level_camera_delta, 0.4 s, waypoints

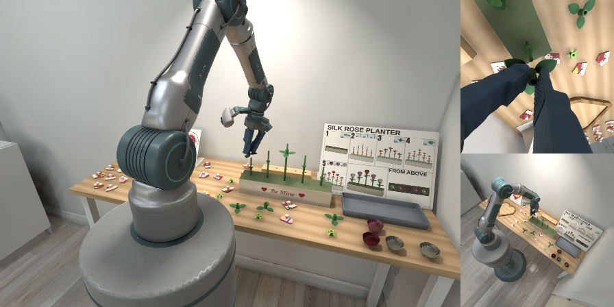R 64 418 939, -20 98 -1, -86 -18 -47, 12. Base. Camera 600, -1 41 91, 100 2 0

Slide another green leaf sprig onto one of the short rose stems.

R507502491500499499489 B500500500
